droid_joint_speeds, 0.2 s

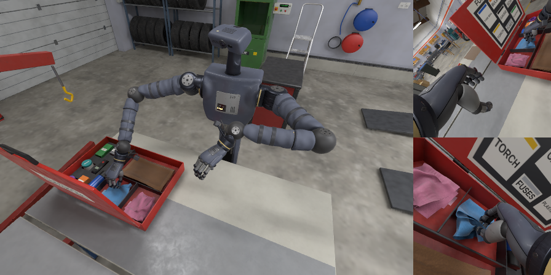R joints 47 72 -82 83 34 -17 57, 540 -489 49, 14 -1 -99, 99 -7 14, 0, tips 17 42 122, 21 58 125, 4 57 125, -13 53 122, -27 55 109. L joints 93 37 -92 124 52 -60 60, 479 4 317, 14 -11 -98, -77 62 -18, 59, tips 15 -10 124, 21 -84 125, 4 -84 125, -13 -85 122, -28 -87 109. Torso joints 807. Base. Camera 972 177 982, -70 -24 -67, -33 95 1

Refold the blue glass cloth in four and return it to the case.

[0.35, -0.04, -0.36, -0.08, 0.62, -0.08, -0.50, 1.00, 0.000, 0.000, 0.000, 0.000, 0.000, 0.000, 0.000, 0.000, 0.000, 0.000, 0.000, 0.000, 0.000, 0.000, 0.000, 0.00, 0.00, 0.00, -0.01, 0.00, 0.01, -0.01, 0.38, 0.000, 0.000, 0.000, 0.000, 0.000, 0.000, 0.000, 0.000, 0.000, 0.000, 0.000, 0.000, 0.000, 0.000, 0.000, 0.000, 0.000, 0.000, 0.00]
